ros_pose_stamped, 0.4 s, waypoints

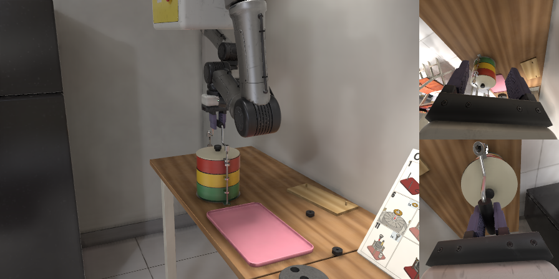R 86 23 254, 0 0 -100, -100 5 0, 19. L 233 252 305, -8 -12 -99, 82 -57 0, 70. Base. Camera -414 -1140 562, 36 89 -27, 93 -38 -1
right_pose: {position: {x: 0.0864, y: 0.0232, z: 0.2538}, orientation: {x: 0.688, y: -0.726, z: 0.003, w: 0.000}}
right_gripper: {position: 0.0191}
left_pose: {position: {x: 0.2330, y: 0.2516, z: 0.3053}, orientation: {x: 0.884, y: 0.462, z: -0.062, w: 0.034}}
left_gripper: {position: 0.0696}
base: {forward: 0.0000, left: 0.0000, turn_left: 0.000}

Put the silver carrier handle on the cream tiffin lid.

right_pose: {position: {x: 0.0840, y: 0.0239, z: 0.2511}, orientation: {x: 0.685, y: -0.728, z: 0.004, w: 0.010}}
right_gripper: {position: 0.0002}
left_pose: {position: {x: 0.2330, y: 0.2516, z: 0.3052}, orientation: {x: 0.883, y: 0.463, z: -0.063, w: 0.034}}
base: {forward: 0.0002, left: 0.0000, turn_left: 0.000}
